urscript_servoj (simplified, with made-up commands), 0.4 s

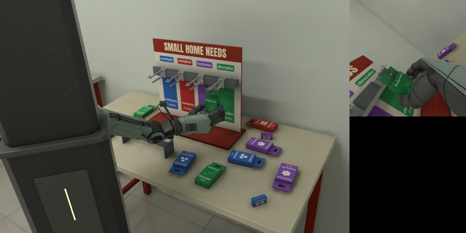R joints 70 -3 61 21 34 73, 253 -512 930, 71 -70 0, -70 -71 0, 52, tips 20 18 149, 30 89 150, 8 89 150, -13 52 68. Torso joints 819. Base. Camera -857 -204 1522, 87 -12 -47, -18 -98 -9
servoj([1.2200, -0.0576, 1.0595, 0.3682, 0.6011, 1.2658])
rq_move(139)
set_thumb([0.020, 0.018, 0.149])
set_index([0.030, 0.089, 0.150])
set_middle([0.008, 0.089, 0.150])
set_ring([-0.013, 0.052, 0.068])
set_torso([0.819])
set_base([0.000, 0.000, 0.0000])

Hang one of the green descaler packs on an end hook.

servoj([1.2043, -0.0349, 1.0369, 0.3946, 0.6043, 1.2431])
rq_move(172)
set_thumb([0.021, 0.035, 0.147])
set_index([0.030, 0.081, 0.149])
set_middle([0.008, 0.082, 0.148])
set_base([0.000, 0.000, 0.0001])
